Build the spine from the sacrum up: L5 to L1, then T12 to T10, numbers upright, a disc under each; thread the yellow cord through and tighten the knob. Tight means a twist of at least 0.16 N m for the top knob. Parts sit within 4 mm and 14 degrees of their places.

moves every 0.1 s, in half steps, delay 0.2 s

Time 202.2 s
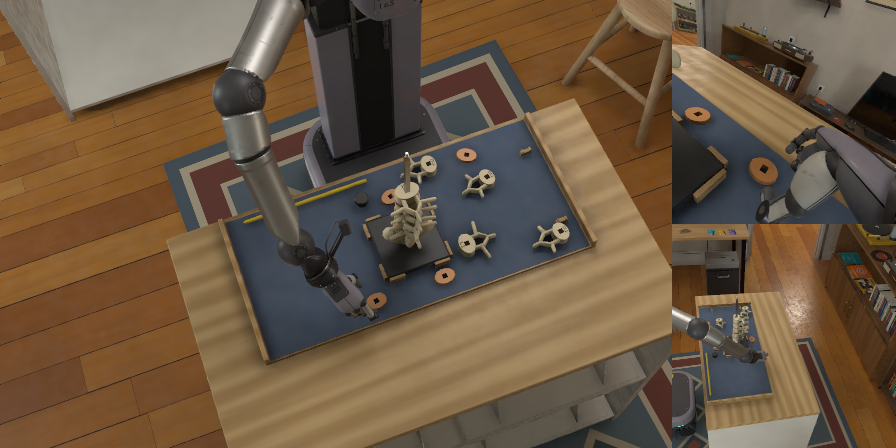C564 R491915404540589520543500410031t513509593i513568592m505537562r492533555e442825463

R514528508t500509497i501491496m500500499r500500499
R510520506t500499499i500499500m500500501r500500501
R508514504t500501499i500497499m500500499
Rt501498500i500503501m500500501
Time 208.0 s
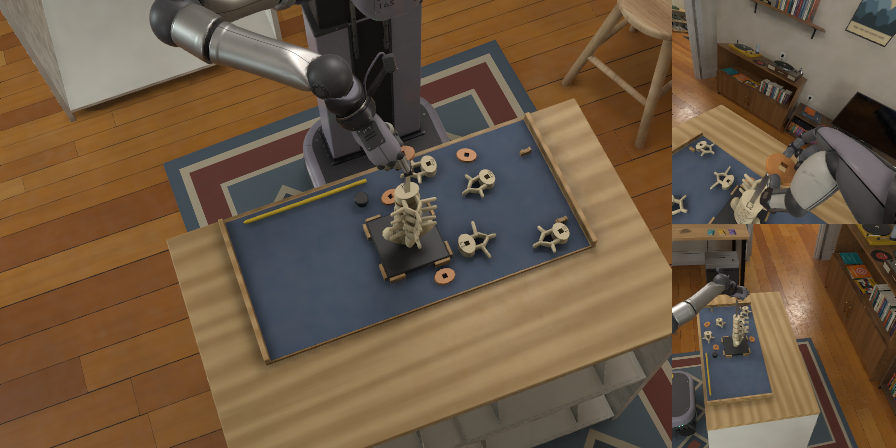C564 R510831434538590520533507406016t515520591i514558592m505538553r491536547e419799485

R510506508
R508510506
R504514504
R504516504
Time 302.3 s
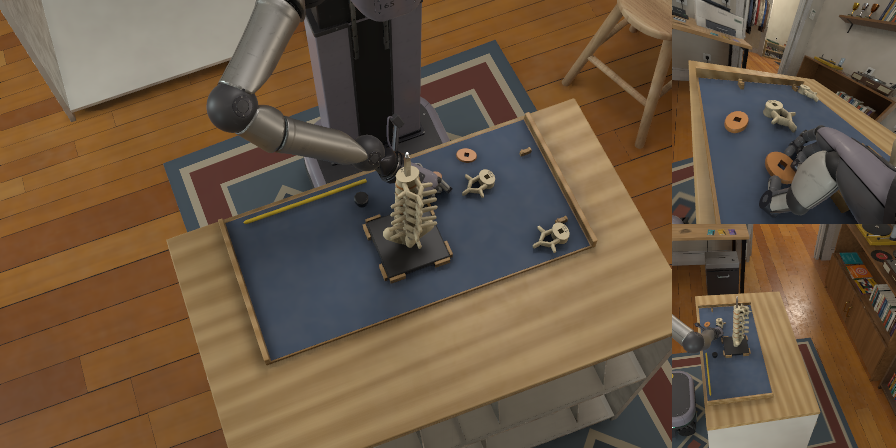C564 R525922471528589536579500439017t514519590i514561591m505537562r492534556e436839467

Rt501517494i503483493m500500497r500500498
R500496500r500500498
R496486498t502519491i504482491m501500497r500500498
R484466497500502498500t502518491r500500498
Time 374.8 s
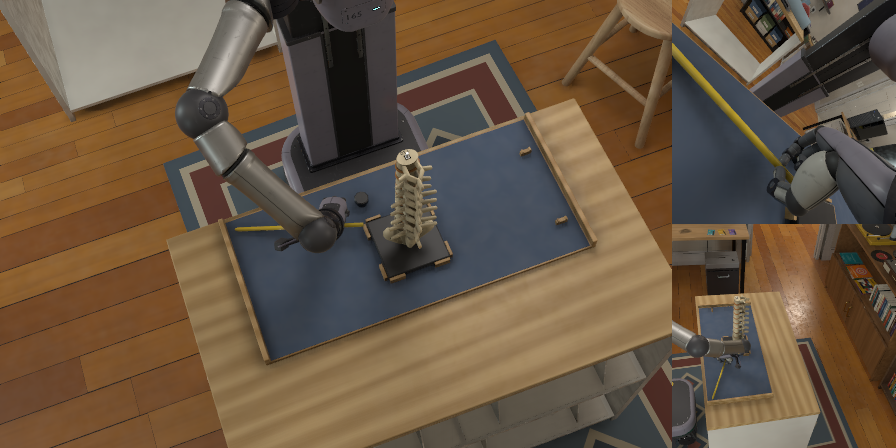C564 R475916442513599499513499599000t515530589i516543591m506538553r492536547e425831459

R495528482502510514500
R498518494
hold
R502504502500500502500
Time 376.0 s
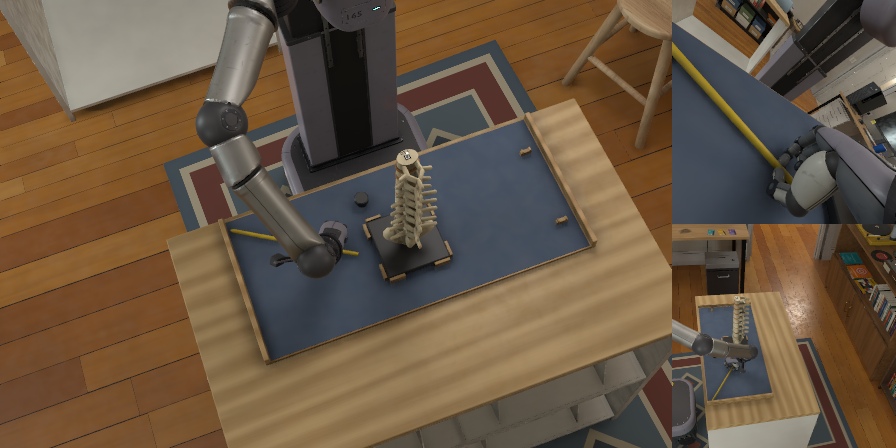C564 R472922434501600500526499597001t514528590i516544592m506538553r492536547e432836457

Rt500492501i499512500m500499504r500499504
Rt500494501i498514500m500500505
Rt500499501i498513500m500500505r500499505
Rt500502500i499508500m500500505r500499505
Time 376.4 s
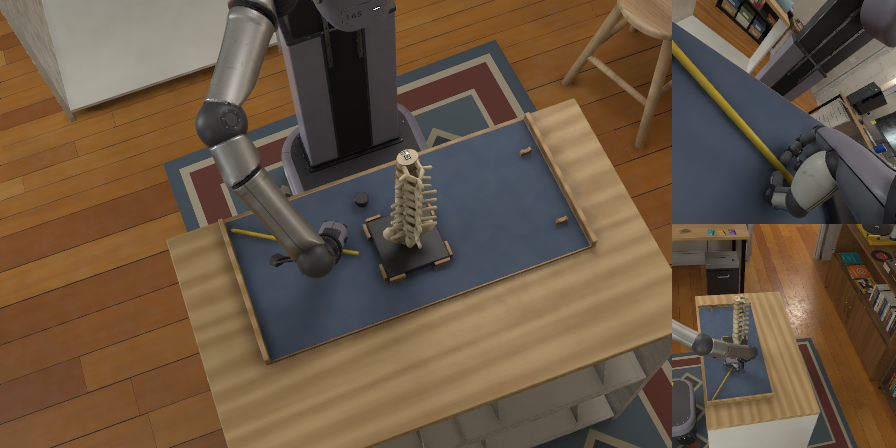C564 R472922434501600500526499597010t514522590i515551591m506537555r492535549e432836457

Ri500497499m500499504
Rt501507497i502488497m500499501r500500501
Rt501513495i503482494m500500498r500500498
Rt502515493i503484493m500500497
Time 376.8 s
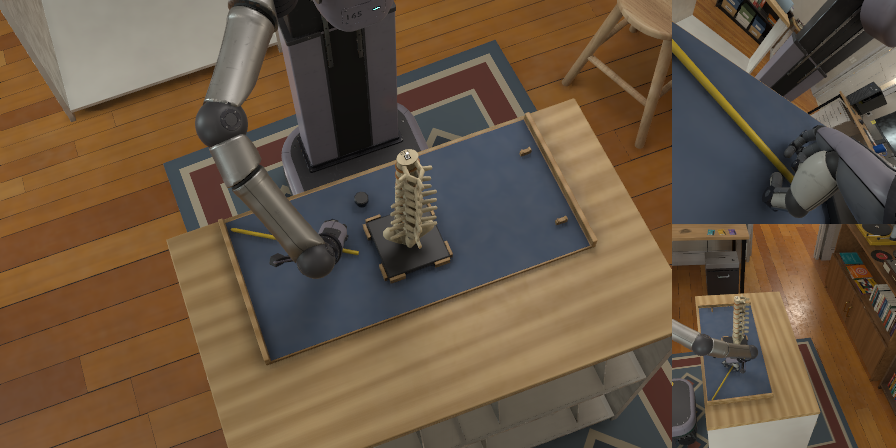C564 R472922434501600500526500597013t514523590i514558591m506537561r492534555e432836457

Rt500495502i499506503m500500502r500500502
R500500500t499493503i498510505m500500502
R502498500t499491503i498511505r500500502
R510498496t499496501i499504501m499500502
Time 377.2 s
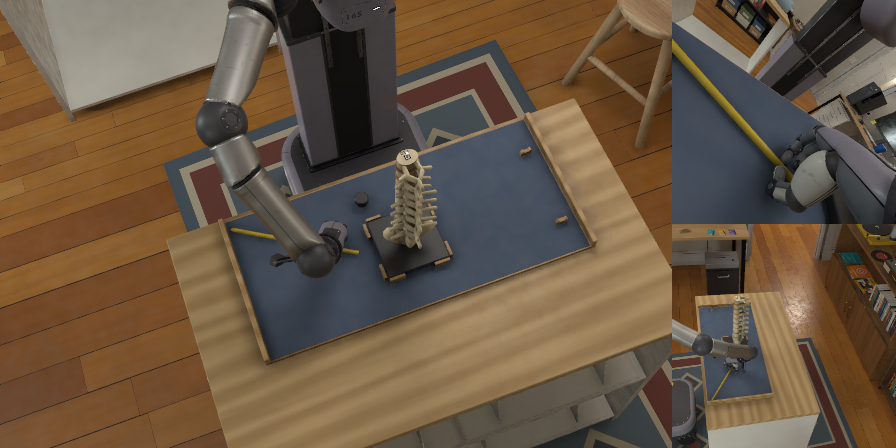C564 R472922434501600500526499597003t515528589i516550589m506537560r492534554e432836457

R522498495t500499500
R536500491500498502500t500501500m500500501
R544500487i500499500
R546502487500496502500
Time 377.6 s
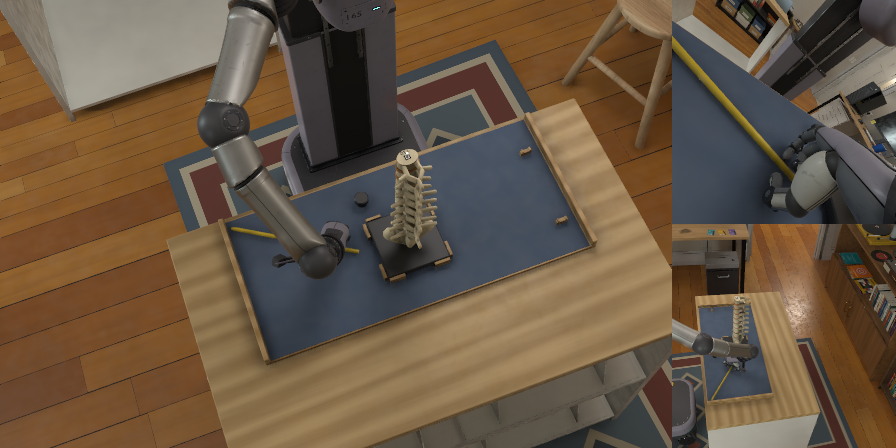C564 R474922434501600500526499597012t514522591i514557592m505536562r492534555e433836457

R544504489
R534506493
R522506495498498500500
R512504498
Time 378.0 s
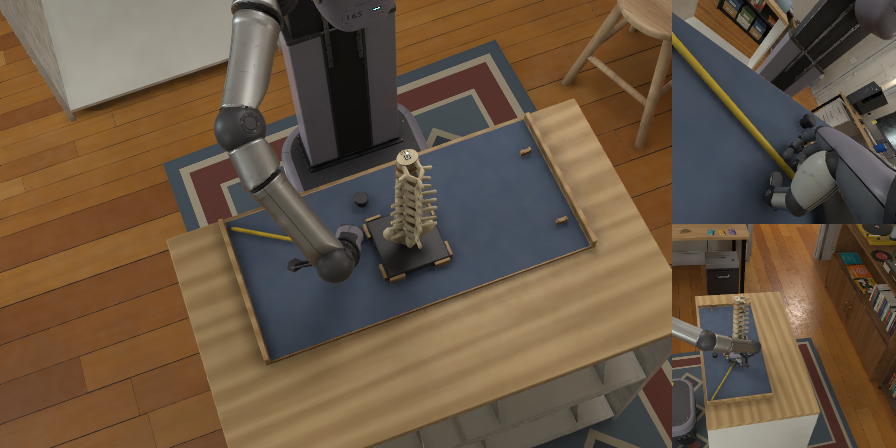C564 R481922432500600501524499597011t514523591i514556592m505537562r492534555e440838455

hold
R504504500
hold
hold
hold
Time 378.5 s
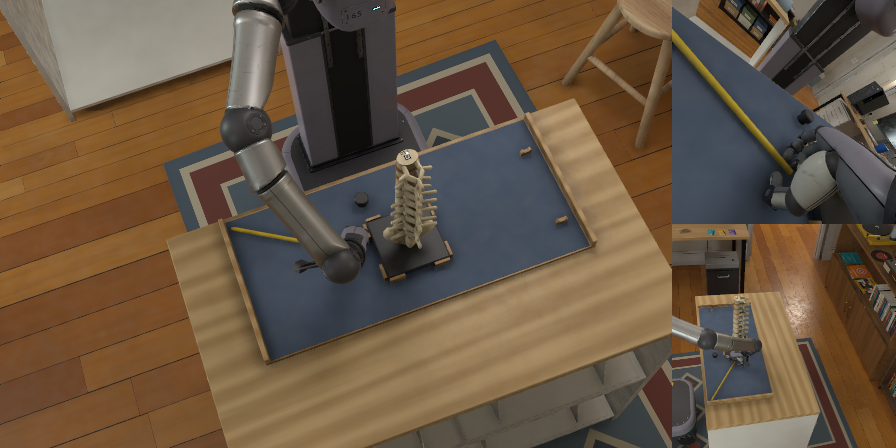C564 R482922431500600500524500597011t514523591i514555591m505537562r492534555e442838455

R504504502t500504500i500496501
R508504506
R508504506i500496501
R506504504t500503500i500495501
Ri500496501
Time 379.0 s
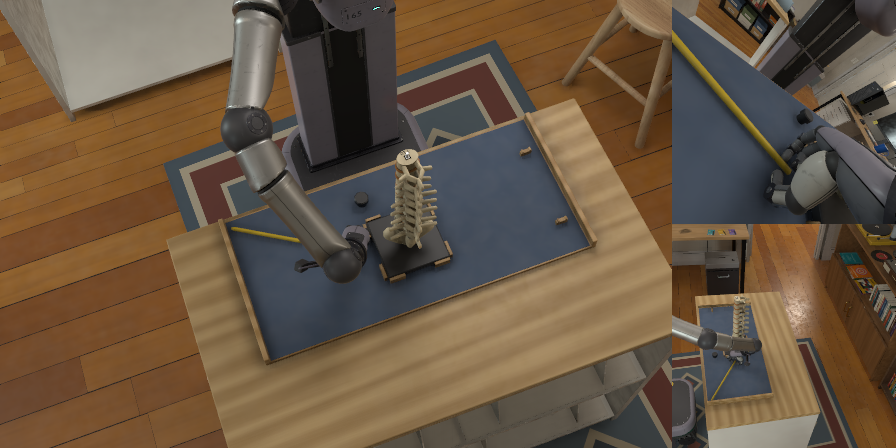C564 R483922431500600500524500597006t514526591i515552591m505537562r492534555e443838455

Rt500498500i501495500
Rt500496500i501495500
Ri501495500
R500502500t500499500i500497500
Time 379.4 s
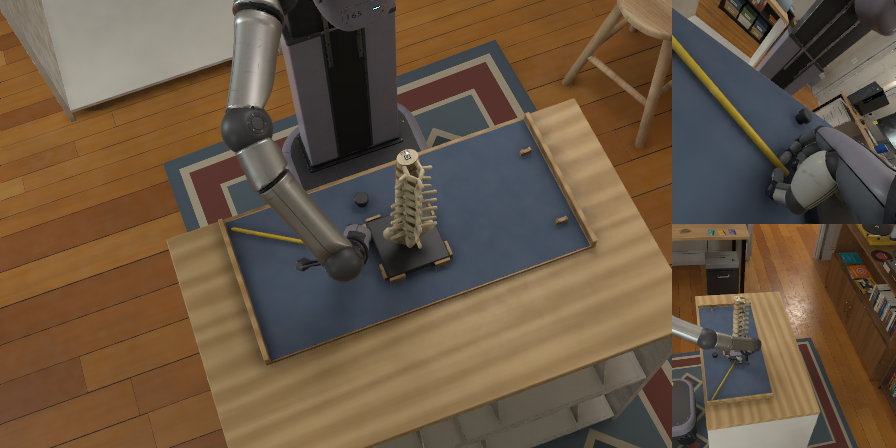C564 R484922432500600500524500597003t514527591i516547592m506537562r492534555e443838455

Rt501510496i501494496m500500499r500500499
R500504500t502519491i503487490m500500497r500500497
Rt503524486i504482485
Rt503521488m500500497
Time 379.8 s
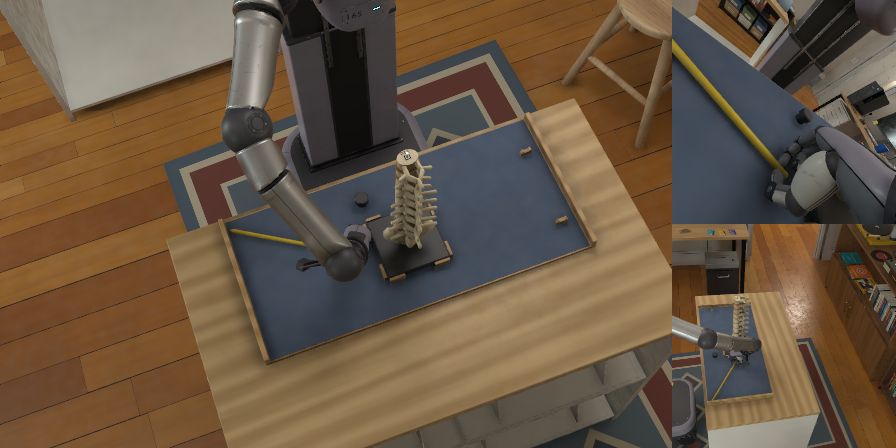C564 R484922432500600500524500597000t515527590i516543591m506537562r492534555e443838455

Ri505481484m500500497r500500498
Rt503520488r500500498
Rm500500497r500500498
hold
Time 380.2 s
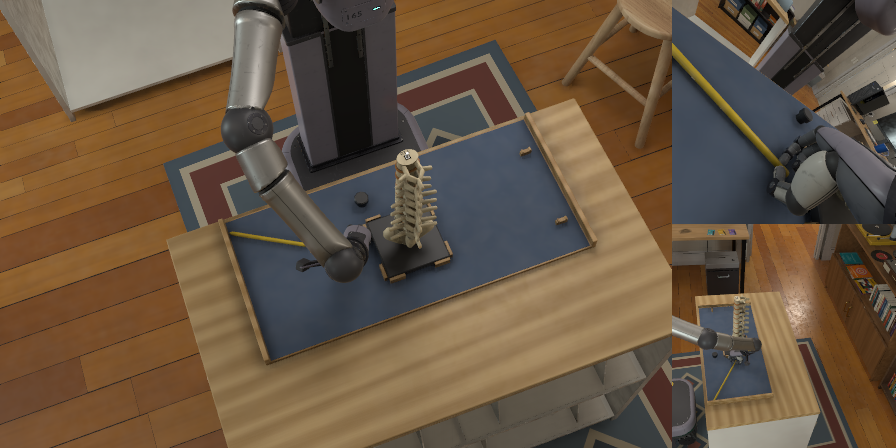C564 R484922432500600500524500597000t515530589i516544591m506537558r492534552e443838455

R502498502m500500498r500500498
R502494502m500500498
R500480502500500498500
R500462502498500494500m500501498r500501498
R498440504496500486500
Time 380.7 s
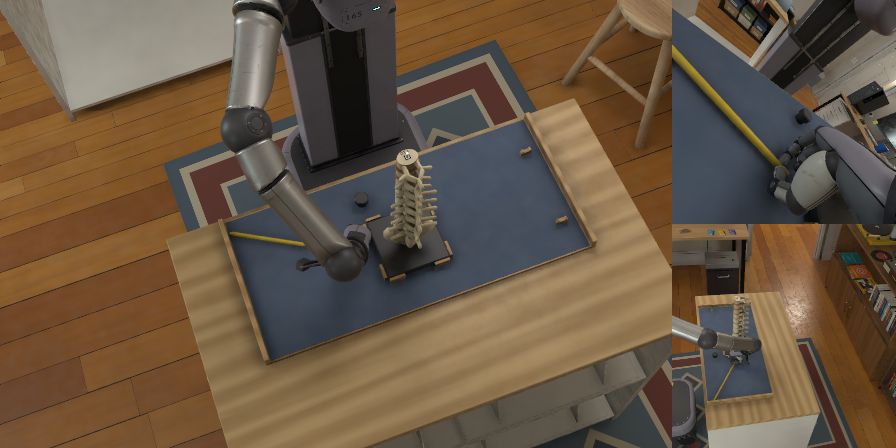C564 R484922432500600500524500597000t514530589i516543591m506537554r492534549e442838455

R496422504495500478500
R496400504493500468500
R496378504489500458500r500501499
R496362504488500448500
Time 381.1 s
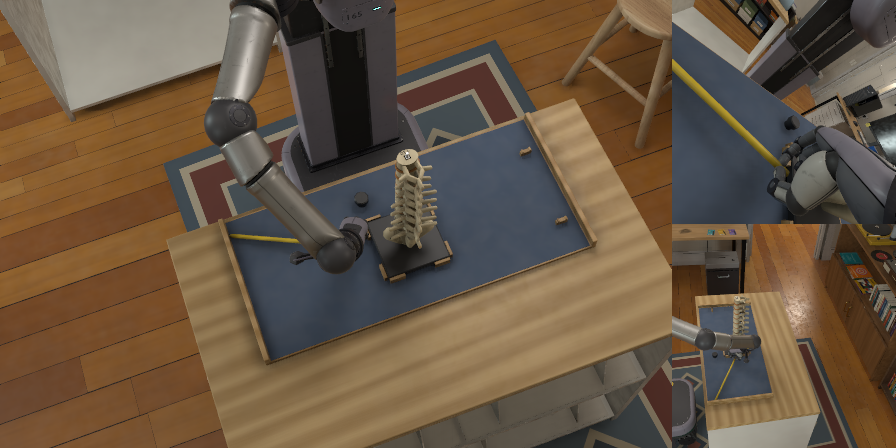C564 R483912432508600498524500597000t514530589i516543591m506538553r492535547e436833455

R496352504486500442500e388462555
R496348502484500435500
R496346498484500431500
R496346494482500427500
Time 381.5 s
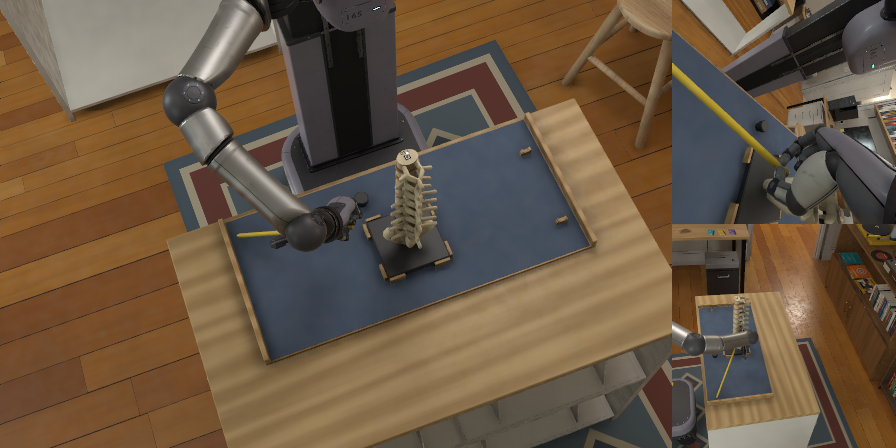C564 R483890432535593491524500597000t514530589i516543591m506538553r492536547e420824461

R498350494482500427500
R502352494484500437500
R508352492489502458500
R514352486493508474500
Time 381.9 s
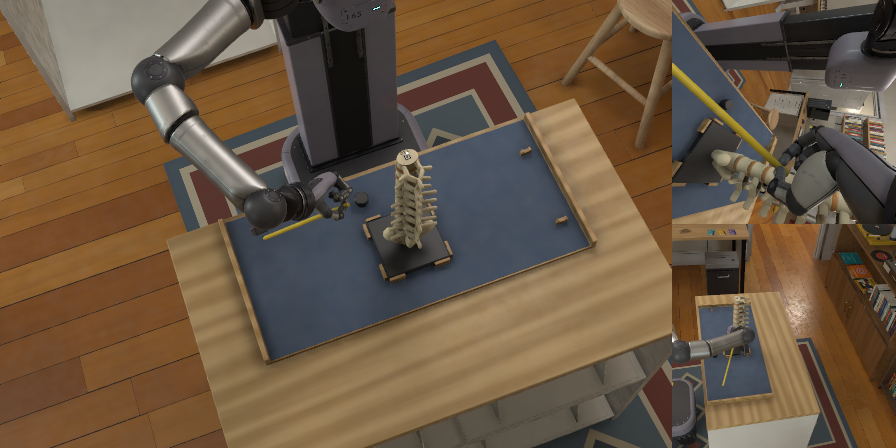C564 R484865430568572483524500597000t514530590i516544591m506538553r492536547e407822470

R519352479497514482500
R523352467495520482500
R525352457493526480500
R528350447491530478500i505480482r499501500
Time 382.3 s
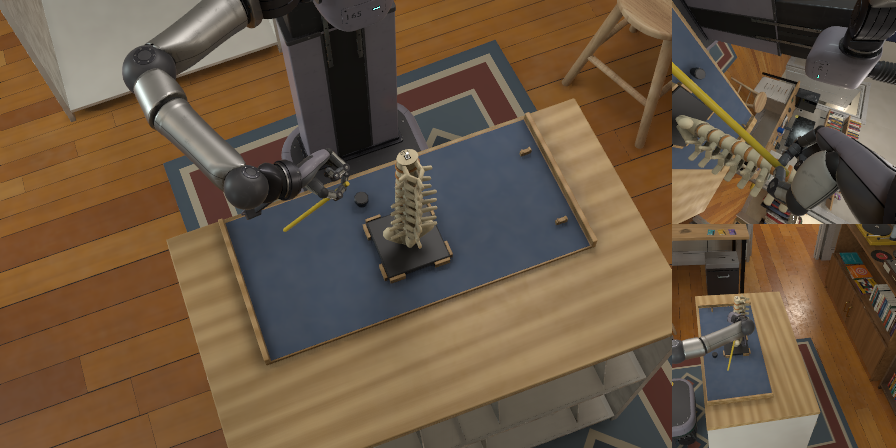C564 R486841428577559476529500596000t514530590i516544591m506538553r492536547e404818474

R530348443491532478500
R534348441489534476500e531464481
R540350441487536476500
R544352443485538476500
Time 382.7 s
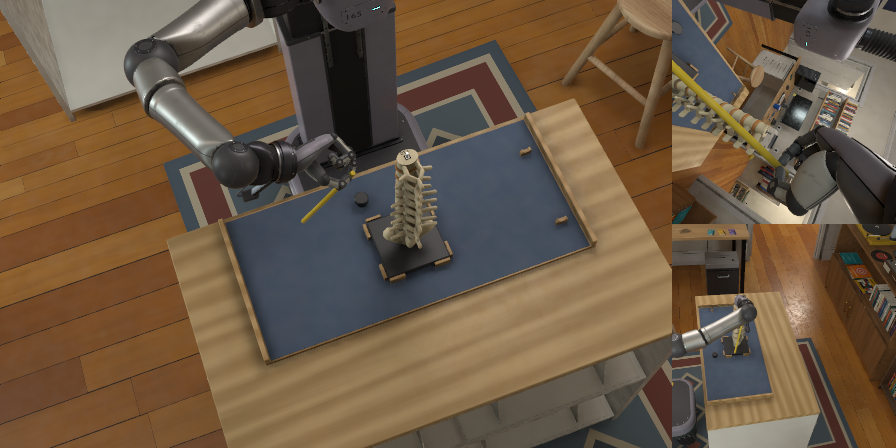C564 R490817418579548461544500590000t514530590i516544591m506538553r491536546e406812472

R548356447485538476500
R551356458483536477500
R557354470483536479500
R564358500481534481500
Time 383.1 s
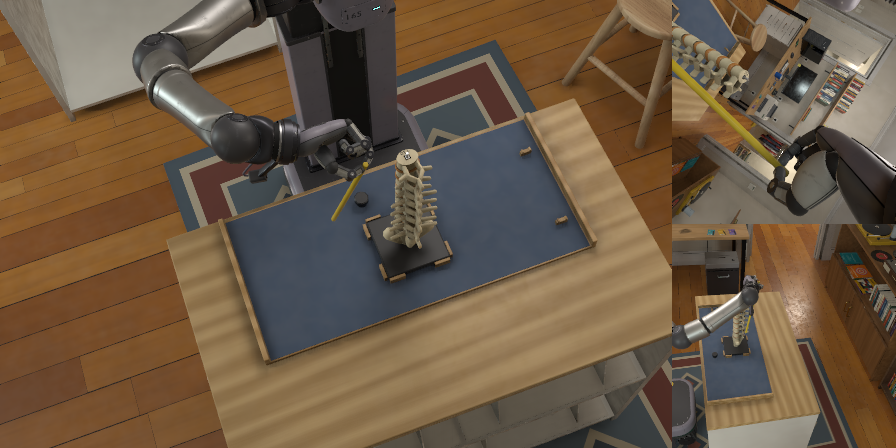C564 R497793408574535443561500579000t514530590i516544591m506538553r491537547e412806470

R573368540481534481500
R570398580480530483500
R557434608482526485500
R541470611486520488500
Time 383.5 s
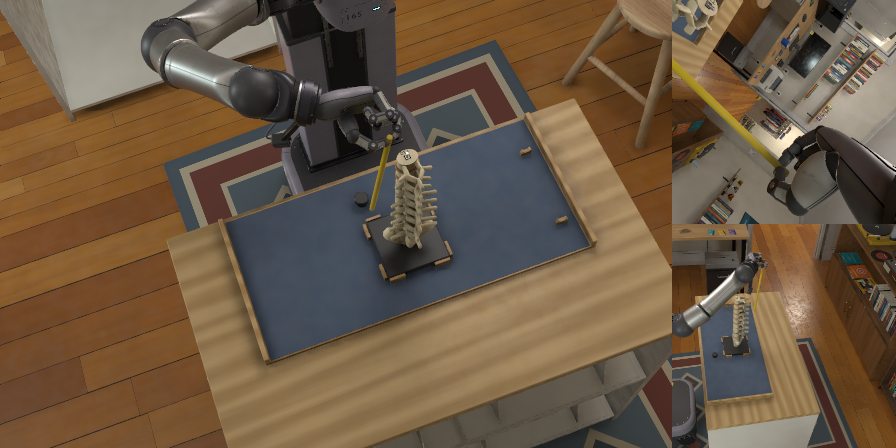C564 R507770408565522427575500566000t514530590i516544591m506538553r491537547e418797470

R529494599490514492500
R522506573494510494500
R517512547
hold
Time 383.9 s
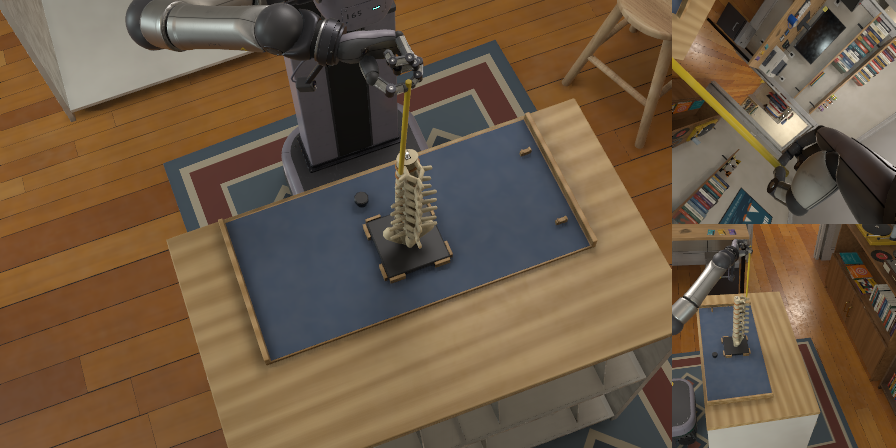C564 R513764424557512419582500557000t514530590i516544591m506538553r491537547e413790478

R506508510
hold
hold
hold
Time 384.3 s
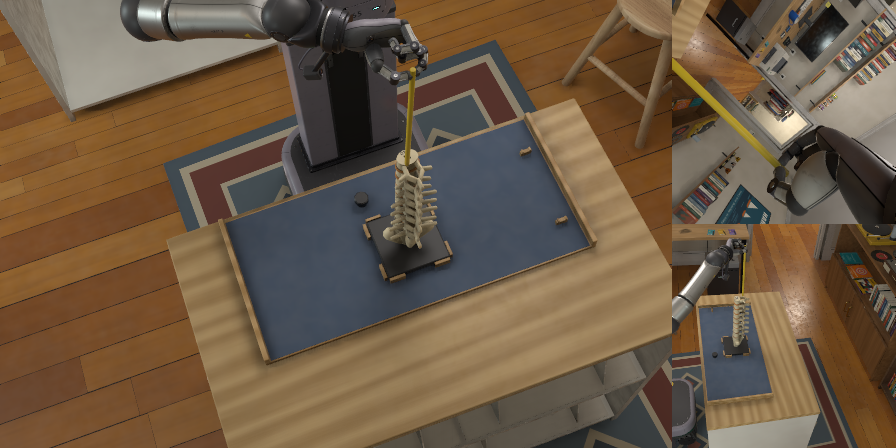C564 R514765428556511418583499556000t514530590i516544591m506538553r491537547e411789481

R502510506498500498500
R502518510498500496500
R502522510500500494500
R504518508500500494500
R504512506
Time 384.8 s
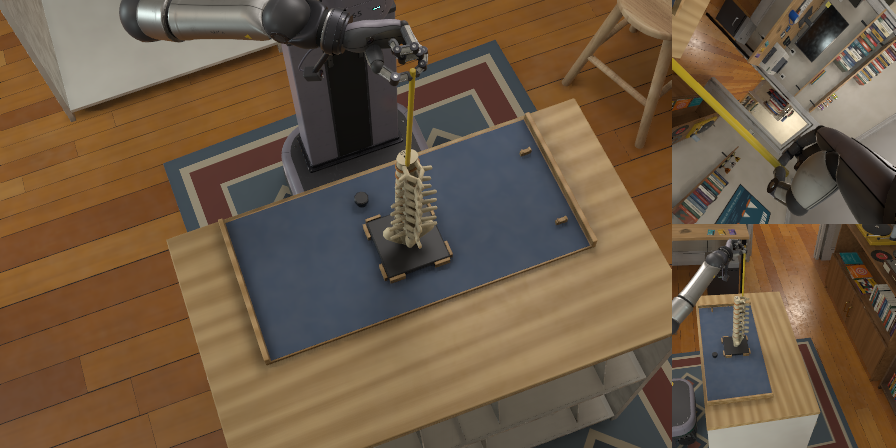C564 R514766428556510418583499556000t514530590i516544591m506538553r491537547e410789481

hold
hold
hold
R502504504
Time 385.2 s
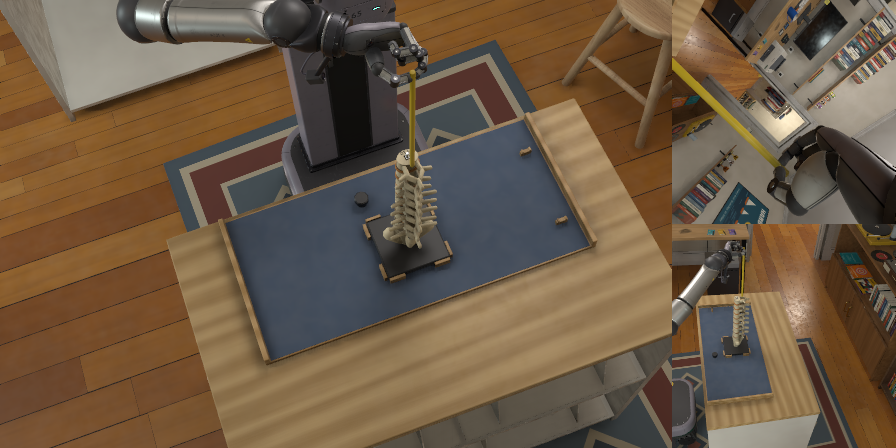C564 R514768429556508418583497556000t514530590i516544591m506538553r491537547e409790481

R504508504
R504512504
R504518502
R504524502
R504528502
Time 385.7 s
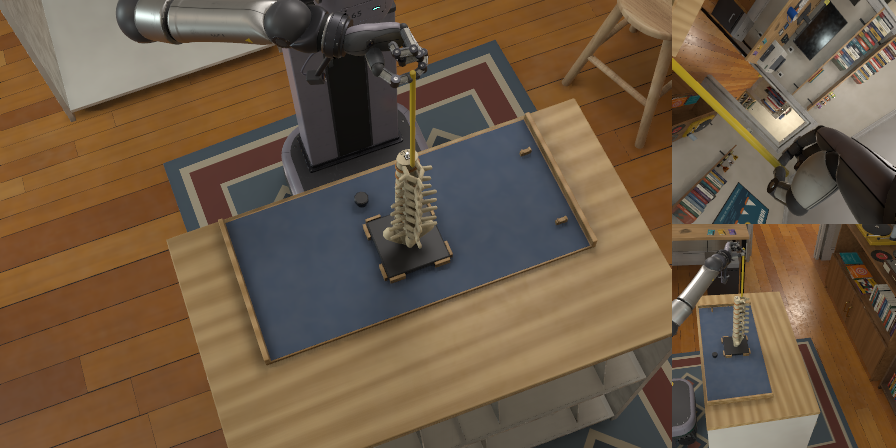C564 R514769429556508418583497556000t514530590i516544591m506538553r491537547e408791481

R504522502
R502514502
Rt503519489i505480481
hold
